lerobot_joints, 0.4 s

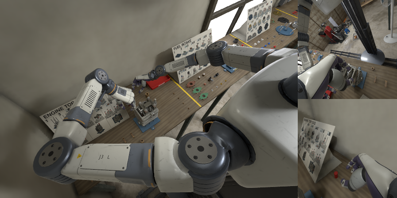R joints 62 11 -105 52 128 -9 -11, 622 71 139, -14 53 -83, 91 39 9, 21, tips 15 22 124, 15 71 125, 7 44 74, -10 40 66, -21 39 60. L joints 69 53 -82 95 114 -83 -93, 447 224 300, 0 1 -100, 64 77 0, 13, tips 16 -26 124, 21 -67 126, 6 -43 74, -9 -40 66, -22 -40 60. Torso joints 939. Base. Camera 88 344 950, 44 -31 -84, -58 -82 0
{"right_j1.pos": 62.1, "right_j2.pos": 11.3, "right_j3.pos": -104.9, "right_j4.pos": 52.3, "right_j5.pos": 127.9, "right_j6.pos": -9.1, "right_j7.pos": -11.0, "right_grip.pos": 21, "right_thumb_x.pos": 14.9, "right_thumb_y.pos": 22.1, "right_thumb_z.pos": 124.2, "right_index_x.pos": 14.9, "right_index_y.pos": 71.3, "right_index_z.pos": 125.2, "right_middle_x.pos": 6.6, "right_middle_y.pos": 44.0, "right_middle_z.pos": 74.3, "right_ring_x.pos": -10.0, "right_ring_y.pos": 40.2, "right_ring_z.pos": 65.8, "right_little_x.pos": -21.0, "right_little_y.pos": 38.7, "right_little_z.pos": 59.7, "left_j1.pos": 69.0, "left_j2.pos": 53.5, "left_j3.pos": -82.0, "left_j4.pos": 94.5, "left_j5.pos": 114.1, "left_j6.pos": -83.1, "left_j7.pos": -93.3, "left_grip.pos": 14, "left_thumb_x.pos": 15.6, "left_thumb_y.pos": -26.4, "left_thumb_z.pos": 124.4, "left_index_x.pos": 20.8, "left_index_y.pos": -66.5, "left_index_z.pos": 125.5, "left_middle_x.pos": 6.4, "left_middle_y.pos": -43.1, "left_middle_z.pos": 73.9, "left_ring_x.pos": -9.5, "left_ring_y.pos": -39.8, "left_ring_z.pos": 66.2, "left_little_x.pos": -21.7, "left_little_y.pos": -39.5, "left_little_z.pos": 59.7, "t1.pos": 938.8, "forward.pos": 0.0, "left.pos": 0.0, "turn_left.pos": 0.0}

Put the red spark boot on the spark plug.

{"right_j1.pos": 64.9, "right_j2.pos": 3.0, "right_j3.pos": -115.0, "right_j4.pos": 46.2, "right_j5.pos": 132.5, "right_j6.pos": -3.9, "right_j7.pos": 3.7, "right_grip.pos": 22, "right_thumb_x.pos": 15.2, "right_thumb_y.pos": 21.8, "right_thumb_z.pos": 124.0, "right_index_x.pos": 15.5, "right_index_y.pos": 71.4, "right_index_z.pos": 124.9, "right_middle_x.pos": 6.5, "right_middle_y.pos": 44.0, "right_middle_z.pos": 74.4, "right_ring_x.pos": -10.2, "right_ring_y.pos": 39.9, "right_ring_z.pos": 65.2, "right_little_x.pos": -20.8, "right_little_y.pos": 38.7, "right_little_z.pos": 59.7, "left_j1.pos": 68.5, "left_j2.pos": 54.8, "left_j3.pos": -81.6, "left_j4.pos": 94.9, "left_j5.pos": 114.2, "left_j6.pos": -82.1, "left_j7.pos": -93.1, "left_grip.pos": 14, "left_thumb_x.pos": 15.4, "left_thumb_y.pos": -25.6, "left_thumb_z.pos": 124.4, "left_index_x.pos": 20.5, "left_index_y.pos": -65.9, "left_index_z.pos": 124.7, "left_middle_x.pos": 6.4, "left_middle_y.pos": -43.1, "left_middle_z.pos": 73.8, "left_ring_x.pos": -9.5, "left_ring_y.pos": -39.9, "left_ring_z.pos": 66.2, "left_little_x.pos": -21.6, "left_little_y.pos": -39.5, "left_little_z.pos": 59.7, "t1.pos": 938.7, "forward.pos": 0.0, "left.pos": 0.0, "turn_left.pos": 0.0}
